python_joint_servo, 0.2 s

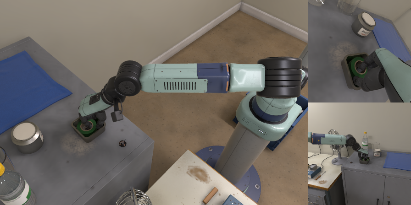R joints -1 55 -59 68 52 44 -9, 647 -363 926, 0 0 -100, 69 -72 0, 1, tips 15 36 124, 16 59 126, 7 45 62, -11 42 56, -22 42 51. Camera 910 74 1648, -50 -39 -77, -68 73 7
arm.servo_j([-0.020, 0.961, -1.036, 1.183, 0.901, 0.762, -0.164])
arm.gripper.move(0.001)
arm.move_thumb(0.015, 0.036, 0.124)
arm.move_index(0.016, 0.059, 0.126)
arm.move_middle(0.007, 0.045, 0.062)
arm.move_ring(-0.011, 0.042, 0.056)
arm.move_little(-0.022, 0.042, 0.051)

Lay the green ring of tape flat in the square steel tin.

arm.servo_j([-0.020, 0.962, -1.035, 1.184, 0.902, 0.759, -0.165])
arm.gripper.move(0.000)
arm.move_thumb(0.016, 0.048, 0.120)
arm.move_index(0.018, 0.047, 0.121)
arm.move_middle(0.006, 0.045, 0.062)
arm.move_ring(-0.011, 0.043, 0.056)
arm.move_little(-0.021, 0.041, 0.051)
